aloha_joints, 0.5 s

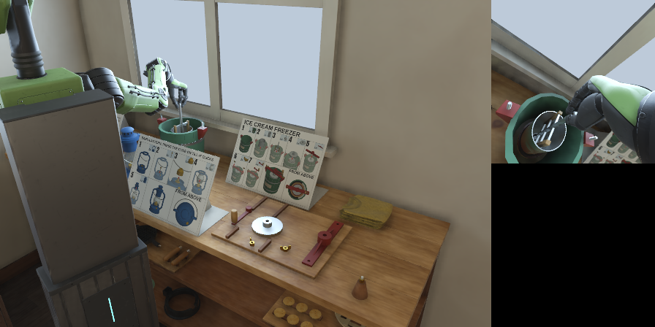R joints 49 47 49 -82 48, 524 -677 314, -4 -3 -100, 17 -99 2, 2, tips 16 36 124, 23 51 124, 6 55 125, -10 43 56. Torso joints 805. Base. Camera -1044 230 918, 69 -57 -46, -64 -76 -2
[0.850, 0.820, 0.851, -1.424, 0.832, 0.02, 0.016, 0.036, 0.124, 0.023, 0.051, 0.124, 0.006, 0.055, 0.125, -0.010, 0.043, 0.056, 0.805, 0.000, 0.000, 0.000]

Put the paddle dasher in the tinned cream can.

[0.840, 0.819, 0.854, -1.419, 0.839, 0.00, 0.013, 0.048, 0.120, 0.023, 0.050, 0.123, 0.005, 0.045, 0.120, -0.010, 0.043, 0.056, 0.805, 0.000, 0.000, 0.000]
